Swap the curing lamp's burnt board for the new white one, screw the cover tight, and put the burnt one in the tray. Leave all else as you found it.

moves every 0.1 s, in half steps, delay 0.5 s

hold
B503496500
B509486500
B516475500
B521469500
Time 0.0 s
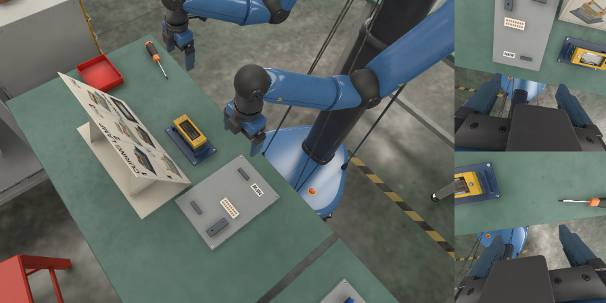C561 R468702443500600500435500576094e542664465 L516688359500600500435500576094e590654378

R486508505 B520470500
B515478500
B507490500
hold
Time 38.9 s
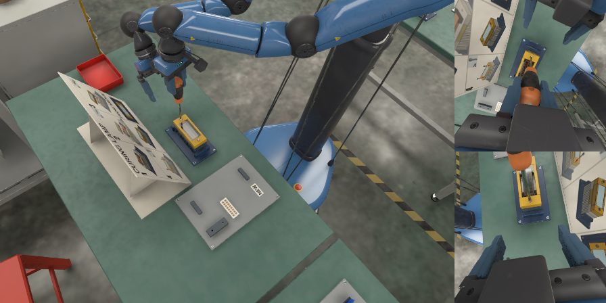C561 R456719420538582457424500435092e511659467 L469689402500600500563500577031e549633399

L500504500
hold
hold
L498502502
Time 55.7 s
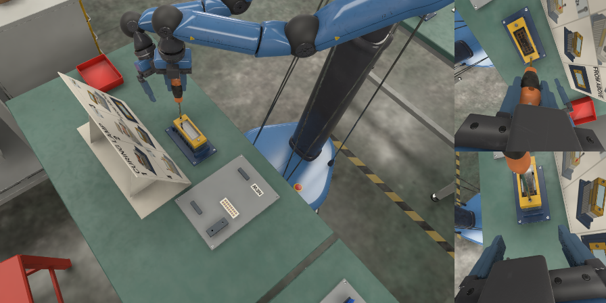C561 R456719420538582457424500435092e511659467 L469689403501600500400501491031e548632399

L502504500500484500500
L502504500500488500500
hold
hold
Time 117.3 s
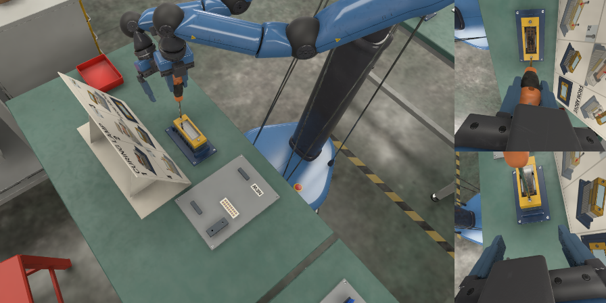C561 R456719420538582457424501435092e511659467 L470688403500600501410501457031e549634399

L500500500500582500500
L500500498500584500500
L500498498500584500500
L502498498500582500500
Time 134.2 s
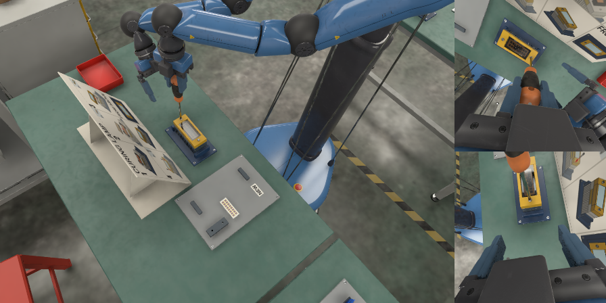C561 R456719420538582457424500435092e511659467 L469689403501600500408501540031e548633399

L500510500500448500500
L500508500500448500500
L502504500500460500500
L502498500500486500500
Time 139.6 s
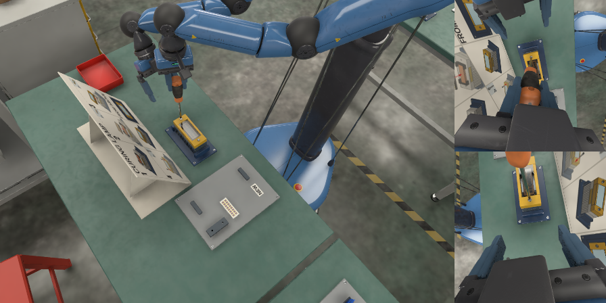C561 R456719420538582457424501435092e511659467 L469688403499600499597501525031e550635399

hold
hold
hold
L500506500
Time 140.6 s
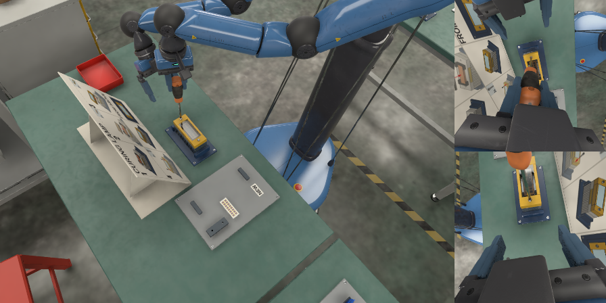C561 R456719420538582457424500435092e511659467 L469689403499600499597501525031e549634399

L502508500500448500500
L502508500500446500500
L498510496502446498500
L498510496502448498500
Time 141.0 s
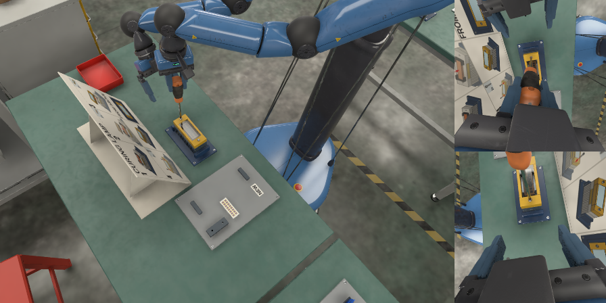C561 R456719420538582457424500435092e511659467 L469689403499600499592502540031e549634399

L502510500500448500500
L502508502498446500500
L502508500500446500500
L502510500500448500500
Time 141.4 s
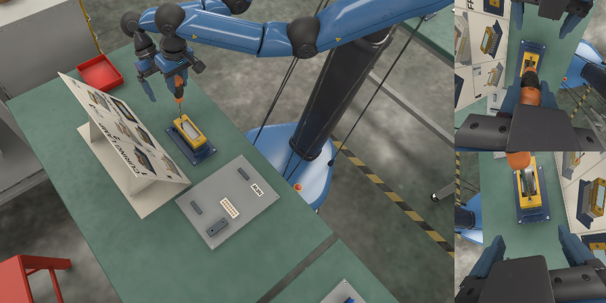C561 R456719420538582457424500435092e511659467 L469689403499600499569502573031e549634399

L502510500500448500500
L502508500500446500500
L502508498502446500500
L502508498502448500500
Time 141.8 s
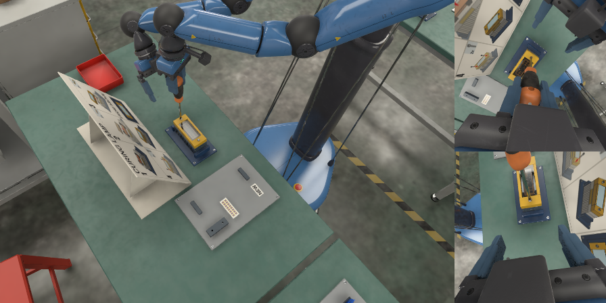C561 R456719420538582457424500435092e511659467 L469689403500600499535502594031e549634399

L498510500500448498500
L498510500500446498500
L502510500500446500500
L502508500500446500500
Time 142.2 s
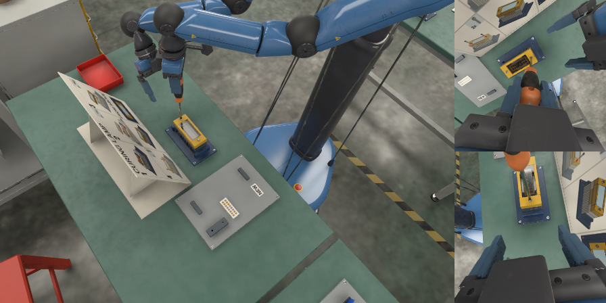C561 R456719420538582457424500435092e511659467 L469689403500600499496501600031e549634399

L502510500500446500500
L502510500500448500500
L502508500500448500500
L502508500500446500500
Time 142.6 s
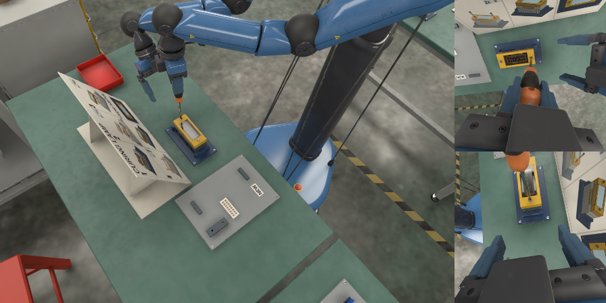C561 R457719420537582457424500435092e511659467 L469689403501600499457501590031e548633399

L502508498502446500500
L500510498502448500500
L500508502500448500500
L502508502500446500500
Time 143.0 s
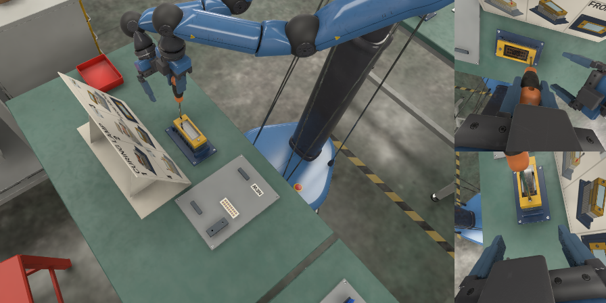C561 R456719420538582457424500435092e511659467 L469689403501600499425501566031e549633399

L500508502500446500500
L500510498502448500500
L500508498502448500500
L500508502500446500500
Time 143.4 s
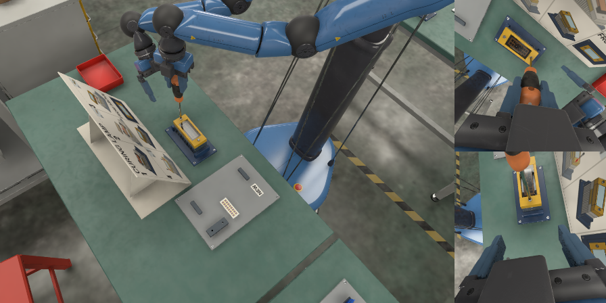C561 R456718420538582457424500435092e511659467 L469689403501600500405501532031e549633399

L502504502500460500500
L502498500500486500500
L502496500500504500500
L502496500500508500500
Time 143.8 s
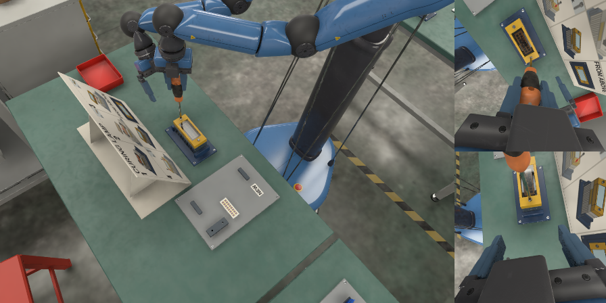C561 R456719420538582457424500435092e511659467 L469689403500600501400500493031e549633399

L502496500500506500500
hold
L500494502
L500494500
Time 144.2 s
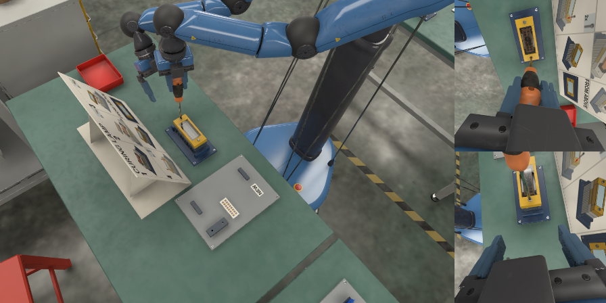C561 R456719420538582457424501435092e511659467 L469688403500600501404500472031e549634399

L500496500
hold
hold
hold
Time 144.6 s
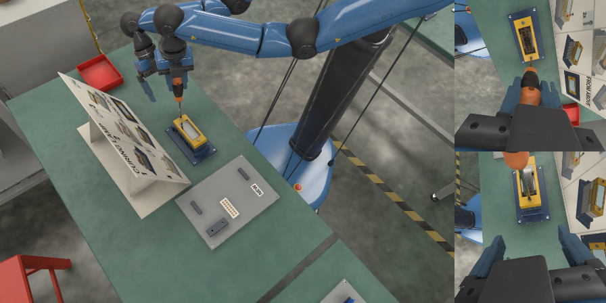C561 R456719420538582457424500435092e511659467 L470688403500600501403500475031e549634399

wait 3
L500498500500520500500
L502498500500554500500
L502498500500576500500
L502500498500582500500
L498500498500582498500
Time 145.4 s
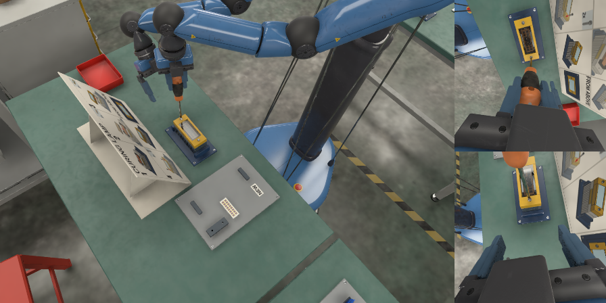C561 R456719420538582457424501435092e511659467 L470687403500600501403500475031e549634399

L496498500500582498500
L498496500500584500500
L504500500500584502500
L502500500500582500500
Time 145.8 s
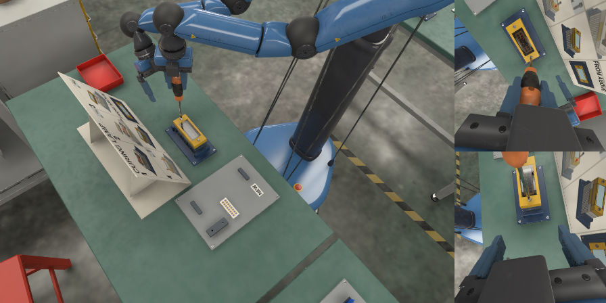C561 R456719420538582457424501435092e511659467 L470687403500600500402500518031e549634399

L502498502498582500500
L500498502498584500500
L500500498500584500500
L500498500500584500500
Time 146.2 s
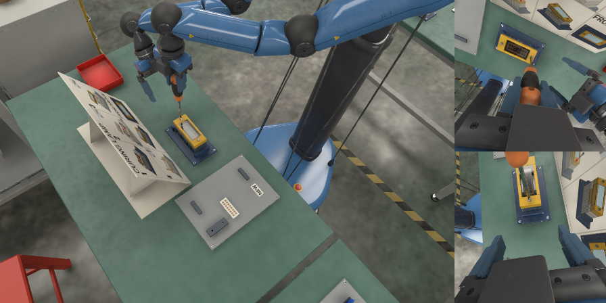C561 R456719420538582457424501435092e511659467 L469687403501600500432501573031e549634399

L500498500500584500500
L500500498500582500500
L500500498500582500500
L502498500500584500500
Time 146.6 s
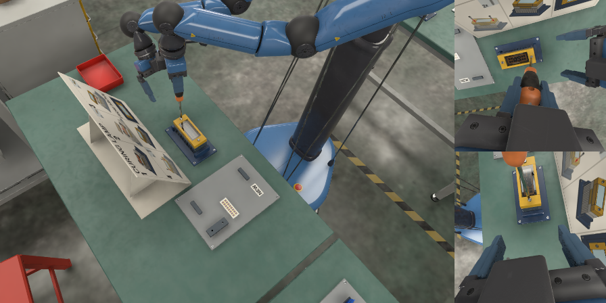C561 R456719420538582457424500435092e511659467 L469687403500600499489501599031e549634399

L500498500500584500500
L502500502498584500500
L502498504498584500500
L500498500500564500500
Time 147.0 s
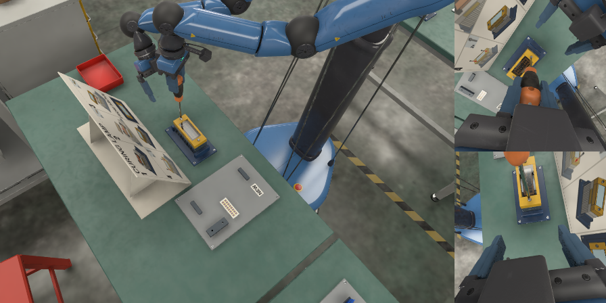C561 R456719420538582457424501435092e511659467 L469687403500600499550501586031e549634399

L500500500500530500500
hold
hold
hold
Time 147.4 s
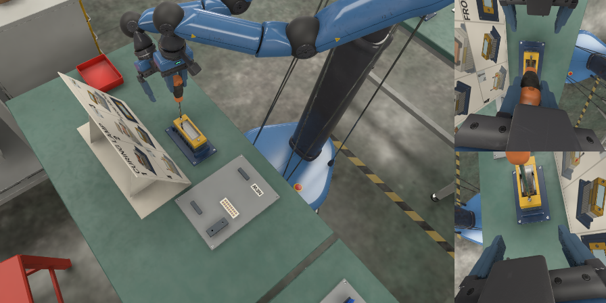C561 R456719420538582457424501435092e511659467 L469687403499600499592501538031e550635399

hold
hold
hold
hold
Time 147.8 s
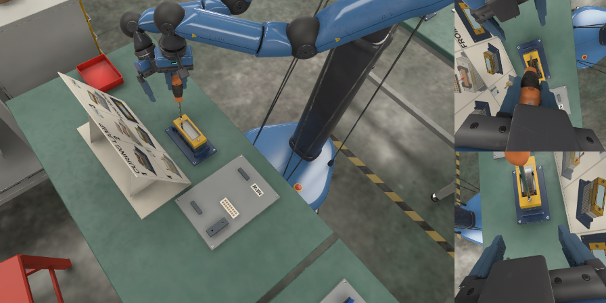C561 R456719420538582457424501435092e511659467 L469687403499600499598501518031e550635399

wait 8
L500498502
hold
L498498500
hold
hold
hold
hold
hold
hold
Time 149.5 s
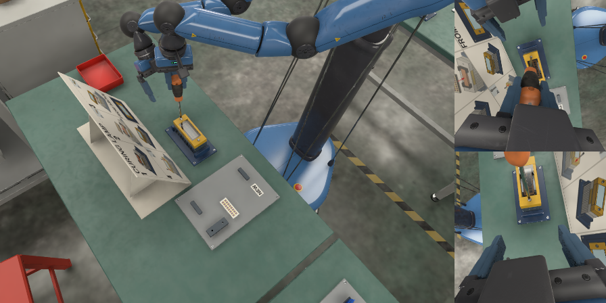C561 R456719420538582457424501435092e511659467 L469687403499600499598501518031e549634399

L502500500
L502502500
L500504500
L500506500
L500504500
L502504500
L502506500
hold
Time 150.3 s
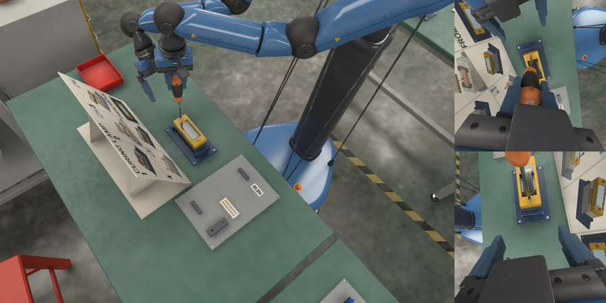C561 R456719420538582457424501435092e511659467 L469688403499600499598501518031e549634399

hold
L500504500
hold
hold
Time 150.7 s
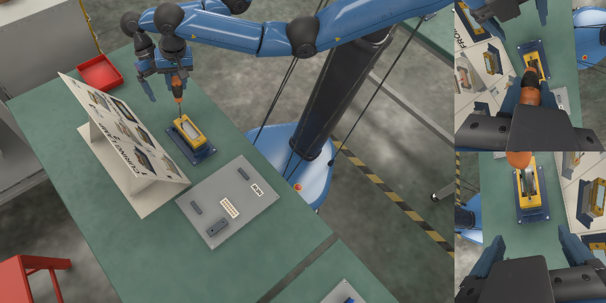C561 R456719420538582457424500435092e511659467 L469688403499600499598502518031e549634399

L500500500
hold
hold
hold
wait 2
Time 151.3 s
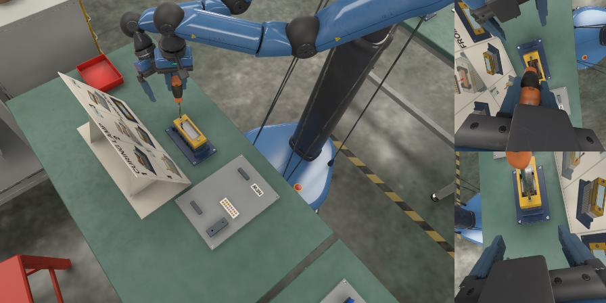C561 R456719420538582457424500435092e511659467 L469688403499600499598501518031e549634399

L500502500
hold
hold
L500504500500496500500
L500504500500490500500
L500504500500486500500
L500502500500484500500
L500498500500506500500
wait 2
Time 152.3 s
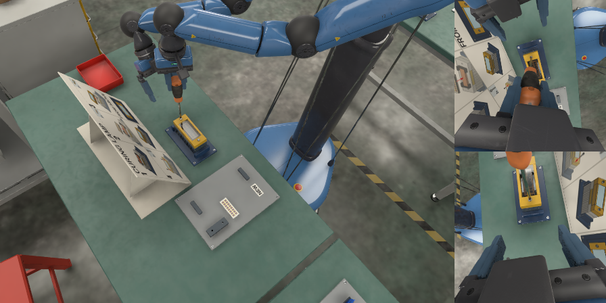C561 R456719420538582457424500435092e511659467 L469688403499600499598501522031e549634399

L500498500
hold
hold
L500502500
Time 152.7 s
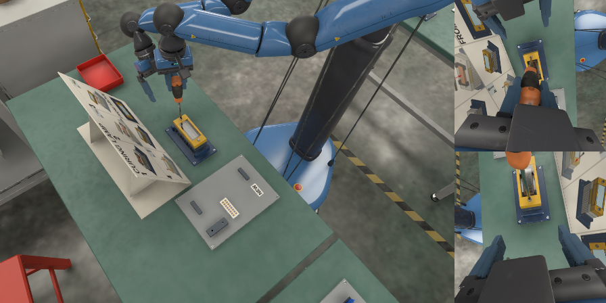C561 R456719420538582457424501435092e511659467 L469689403499600499598501522031e549634399

L500504500
L500506500
hold
hold
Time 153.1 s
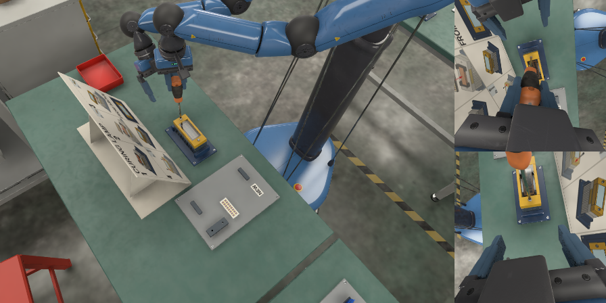C561 R456719420538582457424500435092e511659467 L469688403499600499598501522031e549634399

hold
hold
L502504500
hold
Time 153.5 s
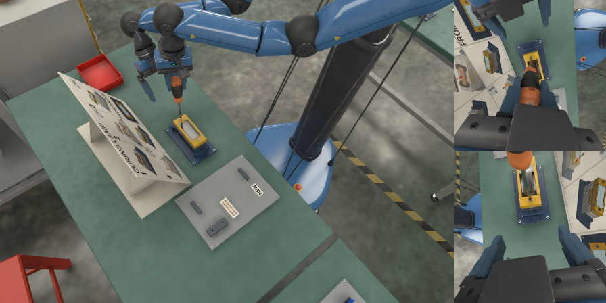C561 R456719420538582457424500435092e511659467 L469689403499600499598501522031e549633399

hold
L500506500
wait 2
L500508500
L500510500
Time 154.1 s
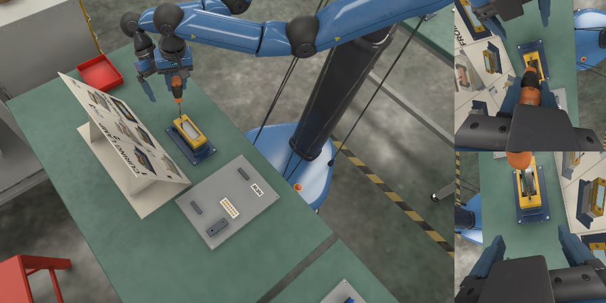C561 R456719420538582457424500435092e511659467 L469689403499600499598501522031e549634399

L500510500500488500500
L500510500500466500500
L500510500500450500500
L504510500500446502500
L504510500500446502500
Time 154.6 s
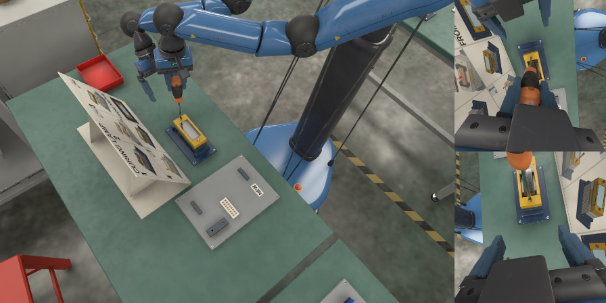C561 R456719420538582457424500435092e511659467 L469689403499600499598501522031e549633399

L500510500500446500500
L502508500500446500500
L502510500500446500500
L502510496502446500500
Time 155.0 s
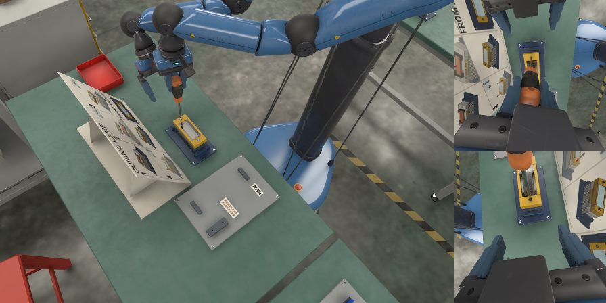C561 R456719420538582457424500435092e511659467 L469689403500600498588501548031e549634399

L502510496502446500500
L502510500500446500500
L502510500500446500500
L502510500500446500500
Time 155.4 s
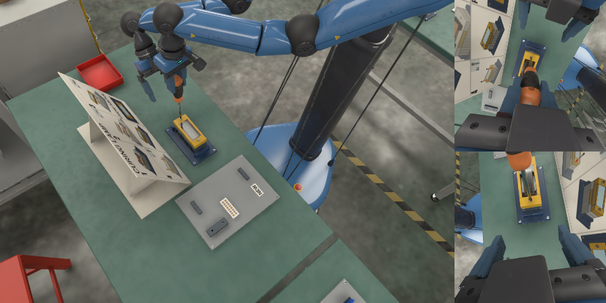C561 R456719420538582457424500435092e511659467 L469689403499600498562502579031e549634400

L502510500500446500500
L502510500500446500500
L502510500500446500500
L502510500500446500500
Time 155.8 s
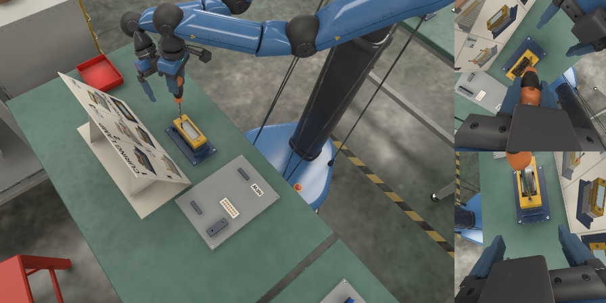C561 R456719420537582457424500435092e511659467 L469689403500600498526502597031e549633399

L502510500500444500500
L502510500500444500500
L498510500500446498500
L498510500500446498500
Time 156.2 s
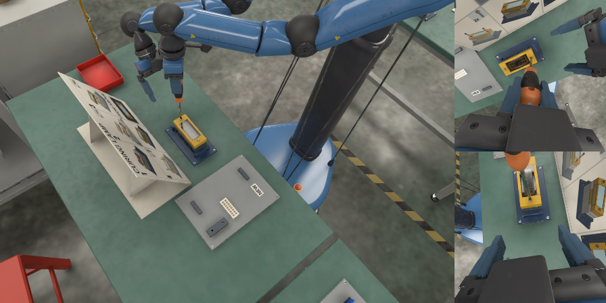C561 R456719420538582457424500435092e511659467 L469689403500600498485502599031e549633399

L500510500500446500500
L504510500500446502500
L504510500500446502500
L500510496502446500500
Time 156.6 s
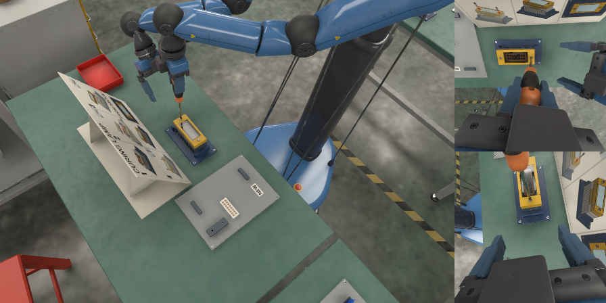C561 R457719420538582457424500435092e511659467 L469689403501600498446502584031e548633399

L500510498502446500500
L502510500500446500500
L502510504498446500500
L502510500500446500500
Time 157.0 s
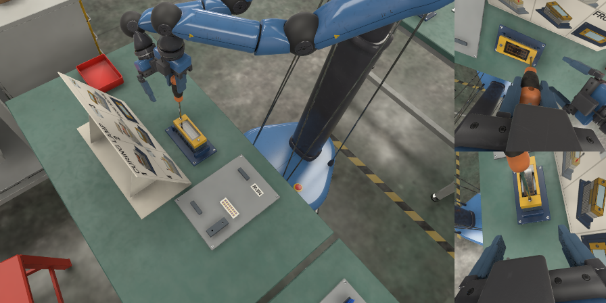C561 R456719420538582457424500435092e511659467 L469689403501600499417502556031e548633399

L500510500500446500500
L500510500500446500500
L502510500500446500500
L504510500500444502500
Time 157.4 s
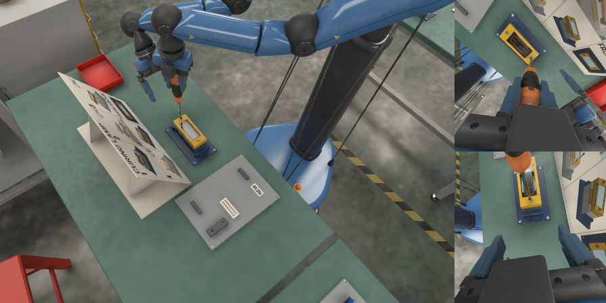C561 R456719420538582457424500435092e511659467 L469689403501600500402501518031e548633399

L502510500500444500500
L502510500500446500500
L502510500500446500500
L502506500500460500500
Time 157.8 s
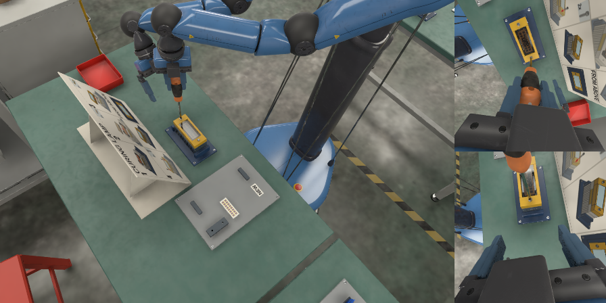C561 R456718420538582457424500435092e511659467 L469689403501600500403501478031e548632399

L502498500500486500500
L502498500500504500500
L502498500500508500500
L502496500500506500500
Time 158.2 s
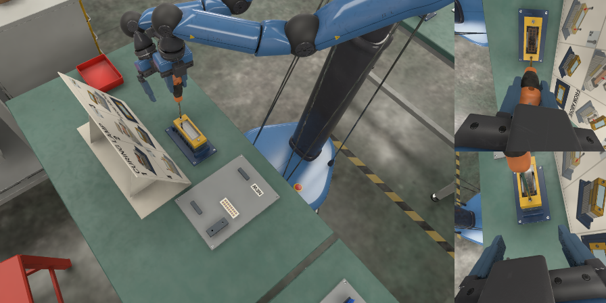C561 R456719420538582457424500435092e511659467 L469689403500600500420500440031e548633399

L502494500
L502494500
L502494500
L500496500
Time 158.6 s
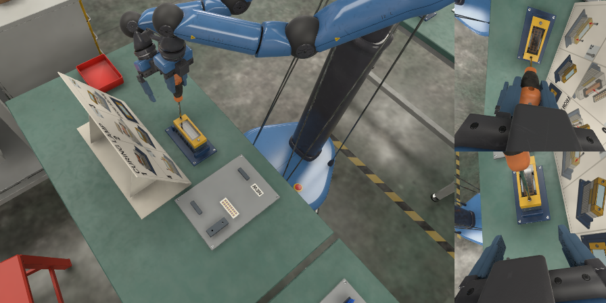C561 R456719420538582457424501435092e511659467 L469689403500600500426500433031e549634399

hold
hold
hold
hold
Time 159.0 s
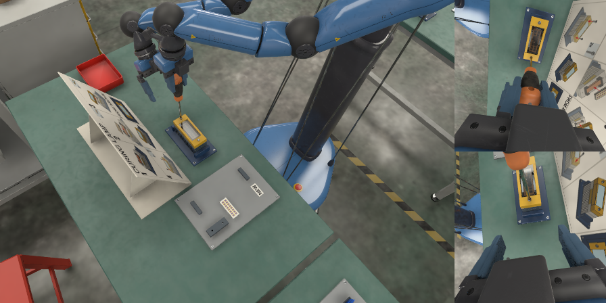C561 R456719420538582457424500435092e511659467 L470688403500600500424500434031e549634399

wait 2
L500498496502500500500
L502498496502518500500
L502498500500550500500
L500500500500572500500
